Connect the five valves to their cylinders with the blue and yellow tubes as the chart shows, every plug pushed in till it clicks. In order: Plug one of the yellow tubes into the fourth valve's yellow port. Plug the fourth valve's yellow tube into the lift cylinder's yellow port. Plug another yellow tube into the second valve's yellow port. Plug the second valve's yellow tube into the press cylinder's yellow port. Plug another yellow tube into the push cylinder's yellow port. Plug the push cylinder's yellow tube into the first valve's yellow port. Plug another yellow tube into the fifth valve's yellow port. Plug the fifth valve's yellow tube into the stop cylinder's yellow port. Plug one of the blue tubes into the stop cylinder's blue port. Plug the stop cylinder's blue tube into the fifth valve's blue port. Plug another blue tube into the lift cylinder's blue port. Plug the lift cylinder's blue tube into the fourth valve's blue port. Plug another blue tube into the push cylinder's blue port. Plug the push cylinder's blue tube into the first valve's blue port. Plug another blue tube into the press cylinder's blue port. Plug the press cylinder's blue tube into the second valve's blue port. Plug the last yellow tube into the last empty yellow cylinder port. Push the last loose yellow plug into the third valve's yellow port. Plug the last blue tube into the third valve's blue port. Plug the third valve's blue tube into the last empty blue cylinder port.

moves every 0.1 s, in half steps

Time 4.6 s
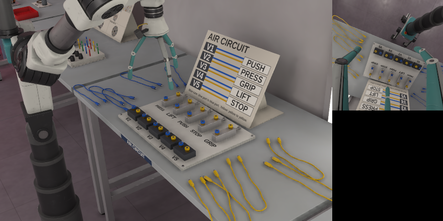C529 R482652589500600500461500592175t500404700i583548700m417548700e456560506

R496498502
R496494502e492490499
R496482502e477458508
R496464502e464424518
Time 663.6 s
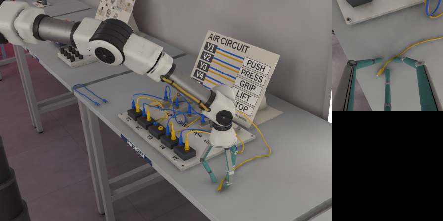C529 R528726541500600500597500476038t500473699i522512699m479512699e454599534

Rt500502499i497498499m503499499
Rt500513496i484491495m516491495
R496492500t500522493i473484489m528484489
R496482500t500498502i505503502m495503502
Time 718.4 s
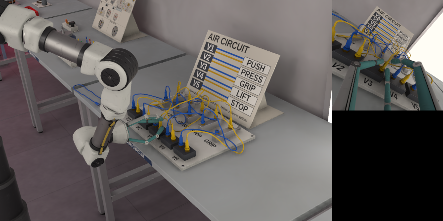C529 R477710612584514552553494415026t500481700i516509700m483509700e453624546

R455458473
R453426471m501500500
R456394475
R466384482500496500500
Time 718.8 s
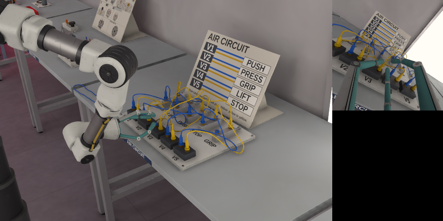C529 R470701608584514552553494415024t500482699i516509699m484509699e453619542

R473396493498488504500
R477424506493478509500
R480452516488468515500
R481472524486462519500
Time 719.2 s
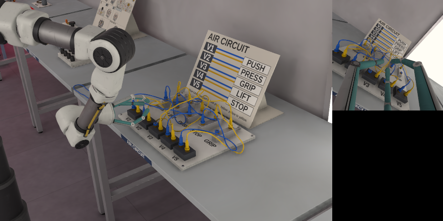C529 R466688609578520559561494421024t500482699i516509699m484509699e453603533

R481484528482458520500
R478488532480458520500
R478490534478456520500
R478488538478456518500e465410456
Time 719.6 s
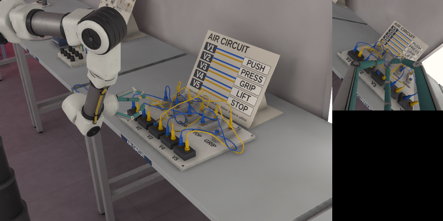C529 R462686615560535572578495437024t500482699i516509699m484509699e449586525

R477488540476458517500
R475488542474458515500
R473490543472458515500
R473490545472458513500
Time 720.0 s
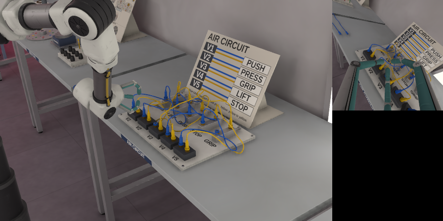C529 R457686622539550578591495458024t500482699i516509699m484509699e444575520

R472490549471458511500
R470490553471458509500
R466490557471458509500
R474492551471464505500e499518492
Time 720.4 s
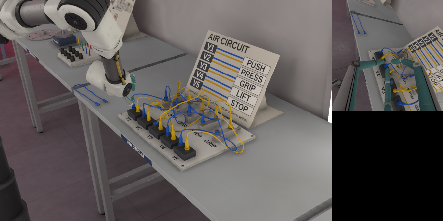C529 R451685630517563575598496481024t500482699i516509699m484509699e442570519

R479496542476474501500e494548477
R480496536482480500500e496554477
R474498533486482500500e506542497
R470498531486482502500e515526514
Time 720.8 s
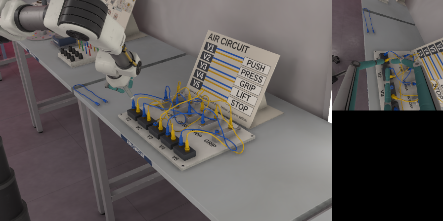C529 R449685635507572569600495495024t500482699i516509699m484509699e441576516

R470500537486482502500e522520523
R466496551480476500500e530534534
R459494564474468499500
R453492575470464497500
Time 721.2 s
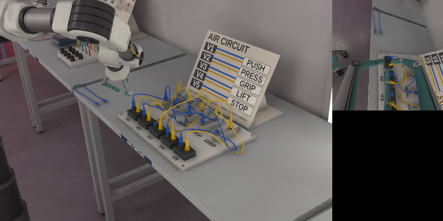C529 R444686641498578562600496509024t500482699i516509699m484509699e446581521

R451494579468462496500
R449496581467462492500
R447496583467464490500
R444498588465464488500
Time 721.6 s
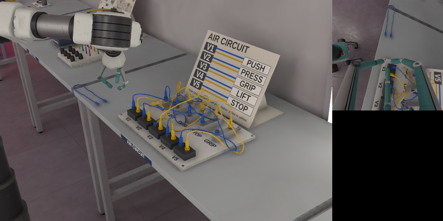C529 R436686653488588545595497531024t500482699i516509699m484509699e455594537

R441500592465466486500
R437502598466466484500
R432504603466468482500
R426510608464470480500e498560715
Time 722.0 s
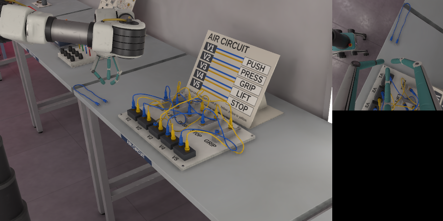C529 R427688668488596525587498549024t500482699i516509699m484509699e461609565

R421516612464472478500e477548727
R421524612464478476500
R424530606468484476500e443520707
R431536593472494479500e436512678
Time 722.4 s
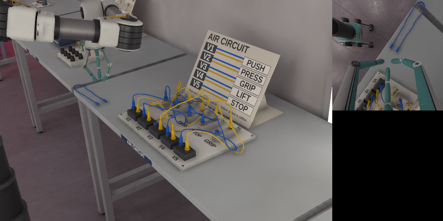C529 R415692685498600504579499561024t500482699i516509699m484509699e456616602

R443540578476500481500
R457542560481506486500
R469540543485508488500
R479532526491510493500
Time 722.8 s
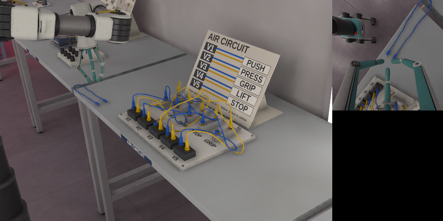C529 R408699695506599491580500560024t500482699i516509699m484509699e446618624

R486522515494508495500
R493512505
R496504502500502498500
hold
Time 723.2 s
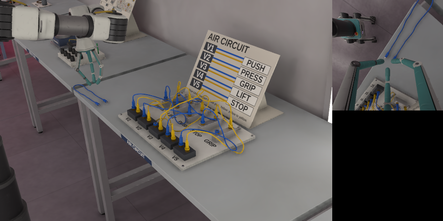C529 R407702697508599488582500557024t500482699i516509699m484509699e443619627

hold
R496512498
R496528498t500501500i499499500m501499500
R498548496t500508498i490494497m510494497
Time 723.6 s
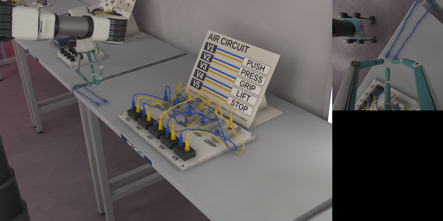C529 R407704697508599489582500557024t500482699i516509699m485509699e443620627

R498560498t500502500i499499500m501499500
R500570496500498500500t500504499i495497499m505497499
R498574496t500513496i484491494m515491494
R498570496t500502500i497499500m503499500
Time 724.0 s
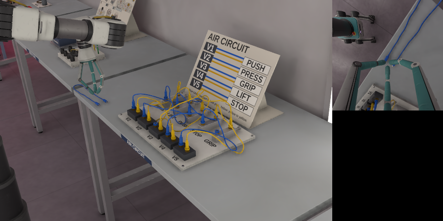C529 R407715696508599488582500557003t500490697i506503697m494503697e441625627

R496560496t500495502i506504503m493504503
R498550496
R498540498
R498530498m499501500
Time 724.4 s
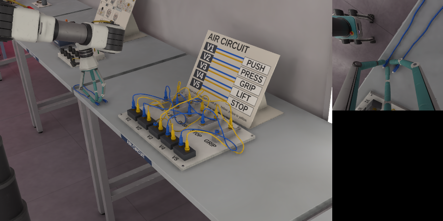C529 R407724696508599488582500558016t500486699i512507700m488507699e439629627

R498520498
R498510498
hold
Ri503501501
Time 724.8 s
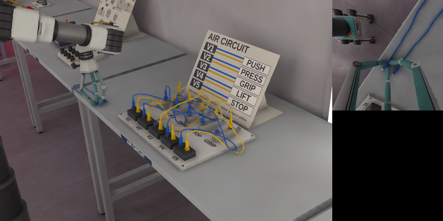C529 R407726696508599489582500558015t500485699i510507698m487508699e439630627

Rt500502500i501499501m502498500
R498506496t500499500i499498501m504497500
Rm499500500
Ri498498501m499500500
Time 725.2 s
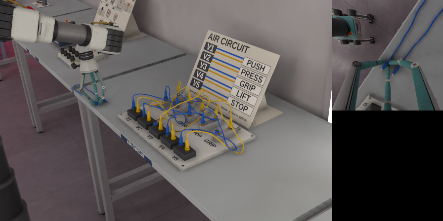C529 R407726697508599489582500558014t500485699i509506698m488507700e439630627

hold
Rt500509497i491494497m513492495
Rt500520493i479487490m526485488
Rt500528488i471481483m534480482
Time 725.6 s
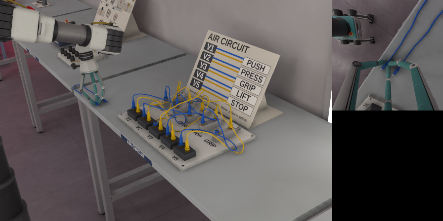C529 R407726696508599489582500558005t500487698i504504697m495505697e439630627

Ri472482483
hold
hold
hold
R500490498
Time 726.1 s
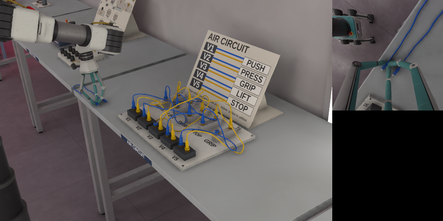C529 R407726696508599489582500558004t500488697i504504697m496505697e438630627

R500478498
R500460498
R498444498t500518494i481487490m520485490
R498442500t500517494i482488491m518486491
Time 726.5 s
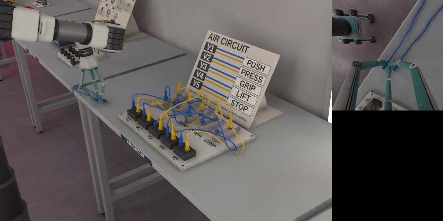C529 R408721696508599489582500558004t500487698i504504697m496505697e440628627

R496448498
R496460500
R496470500
R498480500
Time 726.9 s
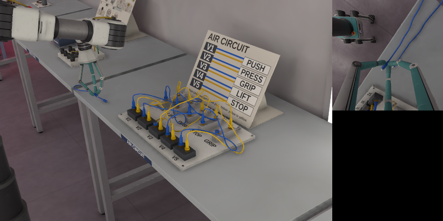C529 R407715696508599489582500558004t500487698i504504697m496505697e441625627

hold
R498494500
hold
hold
R496486502499502506500
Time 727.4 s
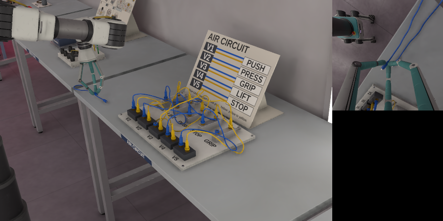C529 R407714696508599488582500558004t500487698i504504697m496505697e442624627

R495472506499506512500
R495452509498512520500
R497434512499516526500
R496414516500522532500
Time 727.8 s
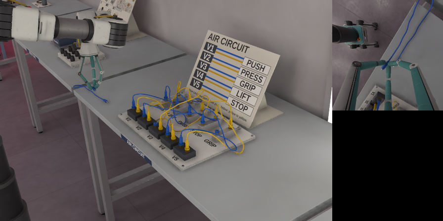C529 R406706698496599488585510552004t500487698i504504697m496505697e443623626

R498400514502524536500
R499390512504528539500
R501386510506530539500
R504382504508532539500
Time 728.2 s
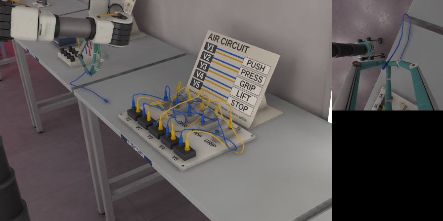C529 R405689700473596493588527539004t500487698i504504697m496505697e447620620

R506380501510534537500
R511380495512536534500
R513382489513536530500t500519493i480487489m520485489
R518388482515538528500t500518494i482488491m519486491
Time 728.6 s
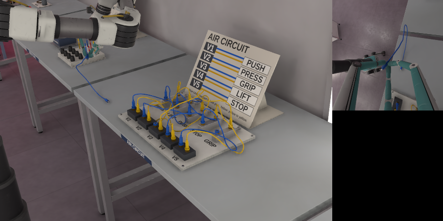C529 R406669701456589506588542523004t500487698i504504697m496505697e453618611

R521392476517538526500t500519493i480487489m520485489
R526400469520540522500t500522492i477485487m523483487
R528406463520542518500t500519493i480487489m520485489
R533416455520542516500
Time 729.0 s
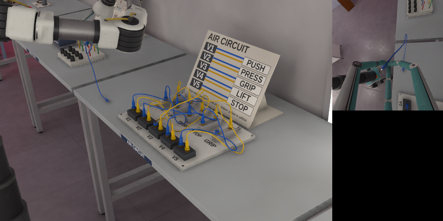C529 R410653697450582527586550508004t500487698i504504697m496505697e458615594

R536428448521542512500t500522492i477485488m524483487
R541440440523542511500t500519493i480487489m520485489
R546452433523544507500
R551466425522544502500
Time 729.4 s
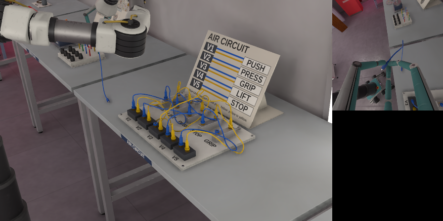C529 R418643689455574549584555494004t500487698i504504697m496505697e461610571

R553476421522544500500t500518494i481488491m519486490
R553488417523544496500
R556498414521544494500
R556508410521544490500t500520493i479486489m520485489
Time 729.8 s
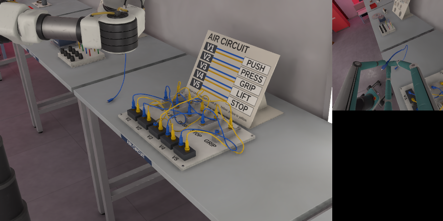C529 R429641677471568567581555480004t500487698i504504697m496505697e457596542

R557518408519542488500t500518493i481487490m519486490
R558526410518542484500
R558530414516542482500
R546528431514534483500
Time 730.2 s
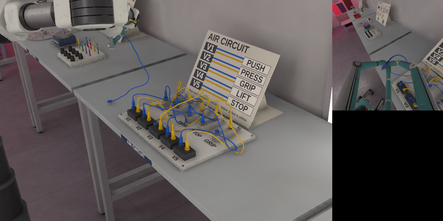C529 R441645662494562578580550466004t500487698i504504697m496505697e446573523

R532522449509526487500
R520516464507518491500
R517516472505516492500
R515514473505514492500e485436523
